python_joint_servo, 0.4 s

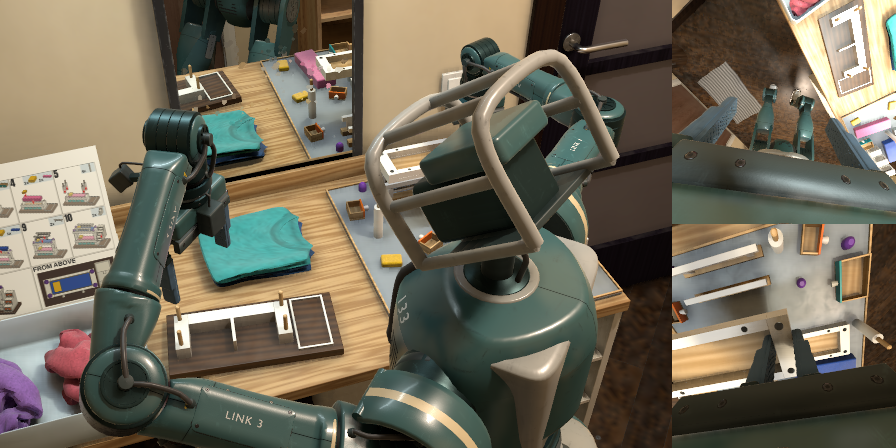R joints 106 99 -106 73 -92 89 19, 283 -688 172, 0 0 -100, -71 -70 0, 21. L joints 111 26 -72 93 -68 115 -106, 406 95 435, 0 0 -100, 0 -100 0, 110. Torso joints 406. Base. Camera -138 731 1205, 35 -67 -65, -89 -45 -1
right.servo_j([1.848, 1.735, -1.855, 1.276, -1.612, 1.545, 0.337])
right.gripper.move(0.021)
left.servo_j([1.940, 0.459, -1.264, 1.617, -1.183, 2.003, -1.844])
left.gripper.move(0.110)
torso.move(0.406)
base.move(0.000, 0.000, 0.000)

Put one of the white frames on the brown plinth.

right.servo_j([1.870, 1.687, -1.701, 1.417, -1.628, 1.727, 0.536])
right.gripper.move(0.010)
left.servo_j([1.940, 0.460, -1.264, 1.618, -1.183, 2.002, -1.844])
